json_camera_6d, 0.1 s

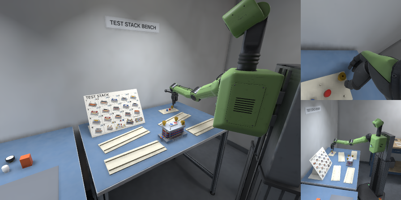R 243 34 1428, 3 95 32, 28 -32 90, 36, tips 15 21 124, 24 72 125, 6 73 125, -10 40 66. Base. Camera 559, 1 -95 -32
{"arm": {"position": [0.243, 0.034, 1.428], "rotation": [-0.958, -0.062, 0.280, 0.285, -0.317, 0.905], "gripper": 0.036, "thumb": [0.015, 0.021, 0.124], "index": [0.024, 0.072, 0.125], "middle": [0.006, 0.073, 0.125], "ring": [-0.010, 0.040, 0.066]}, "base": [0.000, 0.000, 0.000]}

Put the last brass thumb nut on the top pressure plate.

{"arm": {"position": [0.243, 0.035, 1.428], "rotation": [-0.958, -0.060, 0.280, 0.284, -0.319, 0.904], "gripper": 0.036, "thumb": [0.015, 0.021, 0.124], "index": [0.024, 0.073, 0.125], "middle": [0.006, 0.072, 0.125], "ring": [-0.010, 0.040, 0.066]}, "base": [0.000, 0.000, 0.000]}
